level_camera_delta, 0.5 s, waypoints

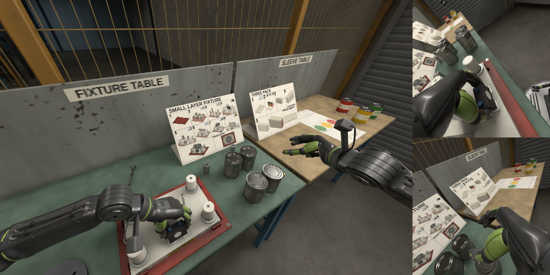R 303 344 410, -60 57 56, 68 -1 74, 60, tips 15 9 124, 24 85 125, 6 84 125, -10 40 66, -21 39 60. L -97 516 206, 7 99 -11, -86 0 -51, 53, tips 15 -14 124, 23 -82 125, 6 -82 125, -10 -43 56, -22 -42 51. Base. Camera 584, 0 60 80, 100 0 0

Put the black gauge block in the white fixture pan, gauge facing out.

R500500500500500500501t500500500i500500500m500501500r500500500l500500500 L502500498510499506486t502457487i498523496m499523494r500500500l500500500 B500500500
